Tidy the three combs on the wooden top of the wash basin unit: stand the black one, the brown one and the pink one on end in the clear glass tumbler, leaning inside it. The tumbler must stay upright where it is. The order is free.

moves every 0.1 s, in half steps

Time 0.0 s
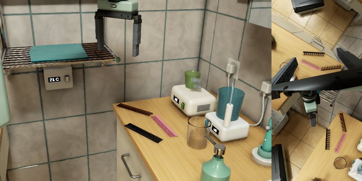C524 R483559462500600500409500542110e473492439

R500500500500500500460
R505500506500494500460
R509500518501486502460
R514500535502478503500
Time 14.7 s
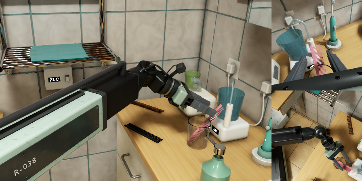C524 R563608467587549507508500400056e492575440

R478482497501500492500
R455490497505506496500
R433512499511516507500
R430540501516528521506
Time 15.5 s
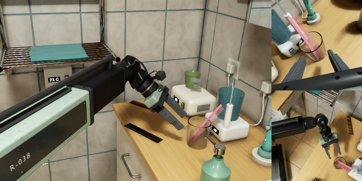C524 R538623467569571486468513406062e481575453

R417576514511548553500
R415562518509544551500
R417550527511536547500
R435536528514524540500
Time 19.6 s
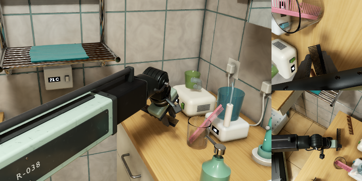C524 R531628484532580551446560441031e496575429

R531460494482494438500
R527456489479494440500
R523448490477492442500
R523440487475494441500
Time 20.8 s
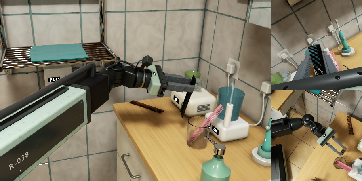C524 R545586471597517518515521403031e471575436

R522458470466512476500
R520484477474510490500
R512496486485506497500
R504500495
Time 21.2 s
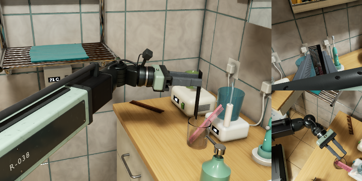C524 R549581466599509509509500400031e473575437

R500500500
hold
R501504502501500502500
R508518501501500507500
R518540501498500517500
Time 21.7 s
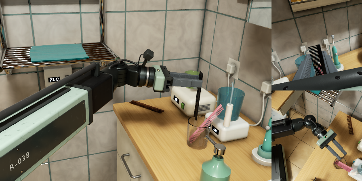C524 R550583466599511509509500400031e474575437

R528558501497500525500
R532568503498500530500
R531570501496500531500
R527564502497500528500
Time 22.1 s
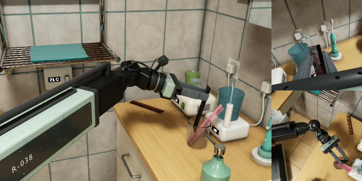C524 R557596466595531508509500400031e482575438

R524552502498500524500
R520546502499500521500
R517536499498500517500
R513526500500500513525
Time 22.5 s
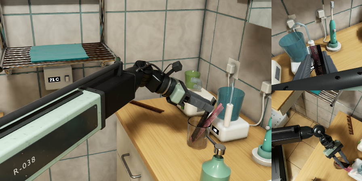C524 R562606467589546507508500400031e490575440

R507514502
hold
hold
hold
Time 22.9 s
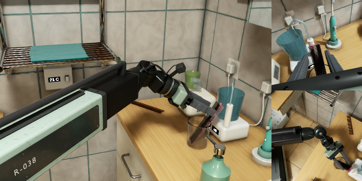C524 R563608467587549508508500400056e492575440

hold
hold
hold
R485492497499500496500
R471480502503498490500
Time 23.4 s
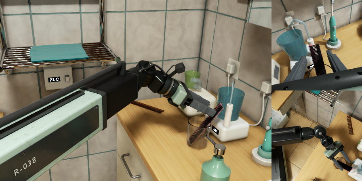C524 R561607467588548508508500400056e490575440

R460480524514492492500
R456490544527488499540
R460506566540482512540
R470512585550478522540
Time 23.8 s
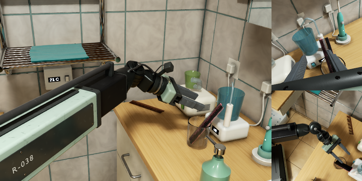C524 R552605476586545524517519403056e483575437

R475516588553480529540
R474514584553484535538
R474512581552488541500
R477508574549492543500
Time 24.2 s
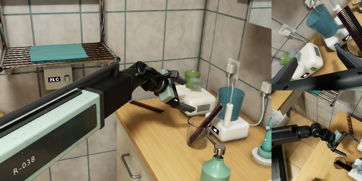C524 R547608495570549552516560421109e488575438

R478510566543496545500
R474516558535498549500
R470520559529496551500
R470520559524496550500
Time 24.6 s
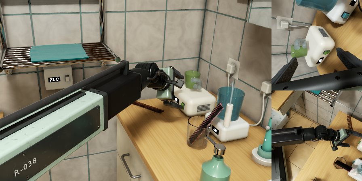C524 R541611509550554568492581442109e495575441

R463528559516494553500
R456536557507490555500
R452540552499488557500
R450542547493488559500
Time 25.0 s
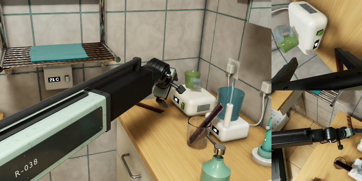C524 R532618521523564573462575446109e504575450

R455544533484490558500
R459542519477492556500
R464544505468494550500
R470542501463498544500
